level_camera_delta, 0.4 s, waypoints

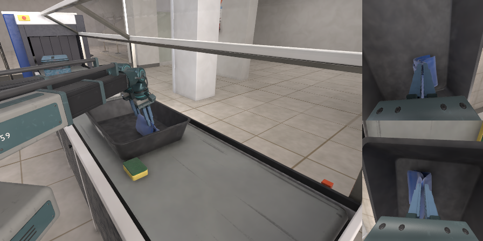R -151 421 879, 17 98 12, -78 21 -59, 8. L -234 421 991, 17 98 12, 78 -21 59, 4. Camera 529, 0 42 91, 100 1 0

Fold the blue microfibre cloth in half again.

R477500482499500501498 L477500484500500501501
